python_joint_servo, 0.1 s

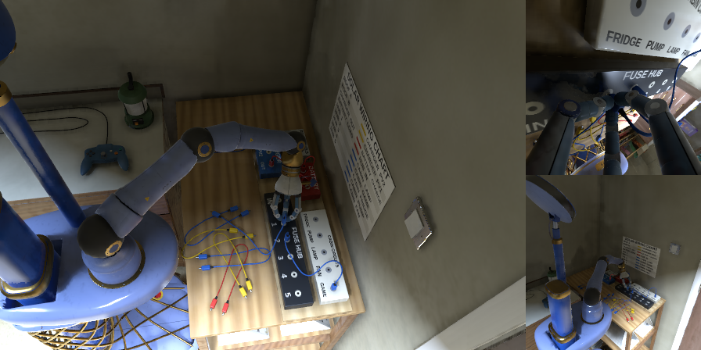R joints -40 70 -32 56 1 82 126, 576 116 854, -16 -58 -80, -22 -76 61, 6, tips 0 -8 144, 11 4 146, -12 4 146. Torso joints 531. Base. Camera 350 -536 2098, 12 55 -83, 99 -15 4
arm.servo_j([-0.689, 1.219, -0.561, 0.978, 0.011, 1.426, 2.207])
arm.gripper.move(0.006)
arm.move_thumb(0.000, -0.008, 0.144)
arm.move_index(0.011, 0.004, 0.146)
arm.move_middle(-0.012, 0.004, 0.146)
torso.move(0.531)
base.move(0.000, 0.000, 0.000)

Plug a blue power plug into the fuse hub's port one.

arm.servo_j([-0.688, 1.230, -0.558, 0.974, 0.014, 1.419, 2.210])
arm.gripper.move(0.008)
arm.move_thumb(-0.001, -0.008, 0.144)
arm.move_index(-0.014, -0.001, 0.130)
arm.move_middle(0.014, 0.001, 0.131)
